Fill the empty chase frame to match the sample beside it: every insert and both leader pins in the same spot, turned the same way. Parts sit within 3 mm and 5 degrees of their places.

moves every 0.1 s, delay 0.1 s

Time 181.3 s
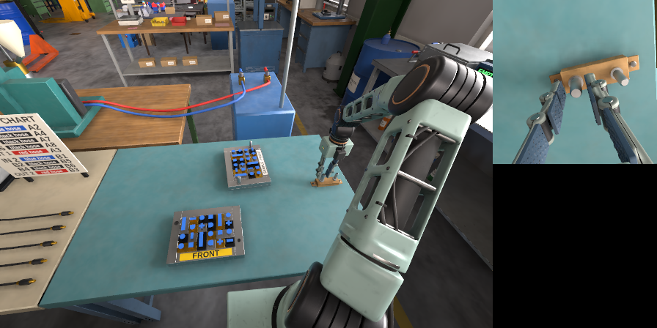C546 R587658390500600500599500514028e575536320

hold
hold
hold
R500497500
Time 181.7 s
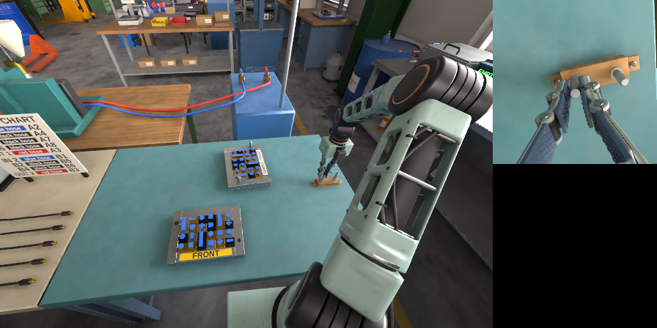C546 R587658390500600500599500514015e575536320

R500484500
R500471500
R500476500
R500492500
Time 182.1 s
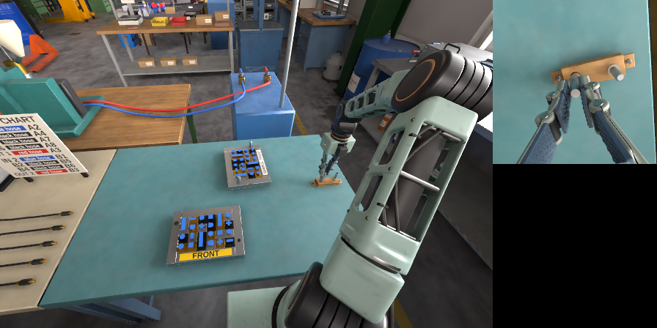C546 R587652390500600501599500514015e574533318

hold
hold
R496486498
R488475496
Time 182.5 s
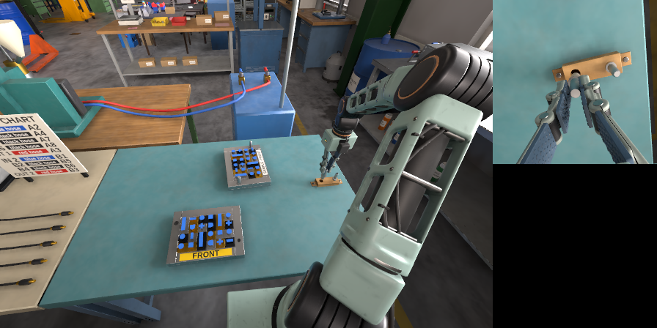C546 R587650390500600500599500514015e574532318

R469479489e486481488
R450491483e480480488
R442497480
R441497479
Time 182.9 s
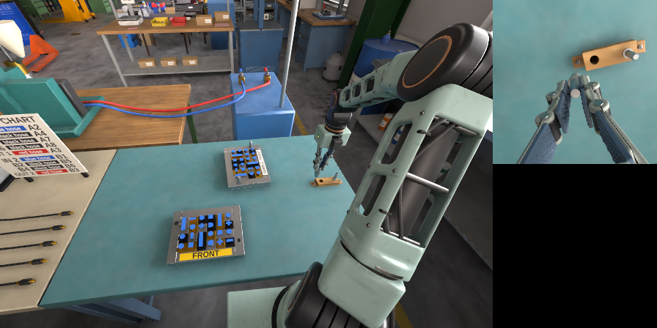C546 R574642386500600501599500514015e567524312

R440497478
R441498479
R441498479
R442498479
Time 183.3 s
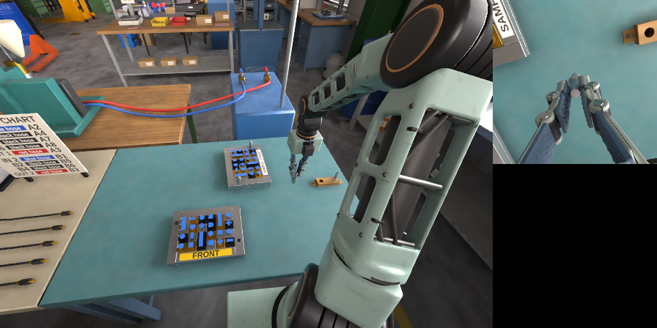C546 R548641377500600501599499514015e555517308

R441499479
R440499479
R441499479e480496498
R442499479
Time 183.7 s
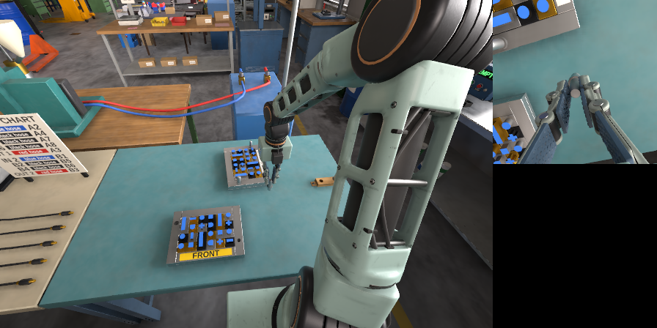C546 R522641368500600501599500513015e544513305

R441500479
R442500479
R442501480
R441501480
